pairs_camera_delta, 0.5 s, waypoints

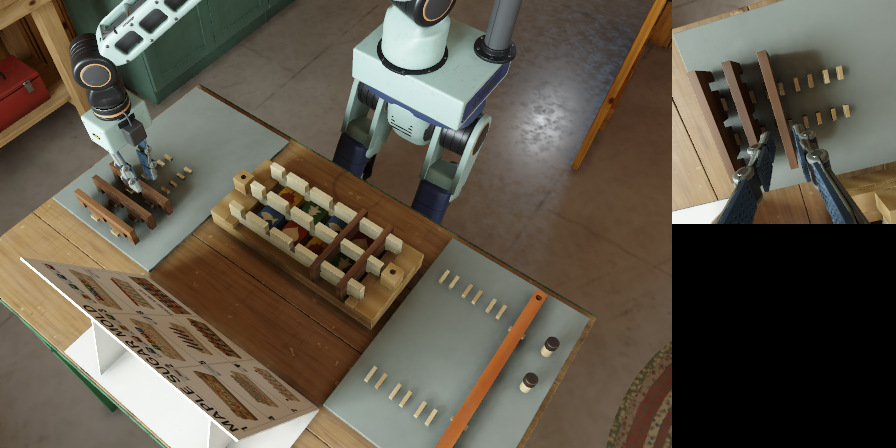R -380 -94 1168, 0 57 82, 60 -66 45, 26. Base. Camera 999, 1 -57 -82

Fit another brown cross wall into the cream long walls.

position x=+1 y=+20 z=+28 rotation rx=+0.0 ry=-0.1 rz=+0.0 | base forward=+0 left=+0 turn_left=+0.0
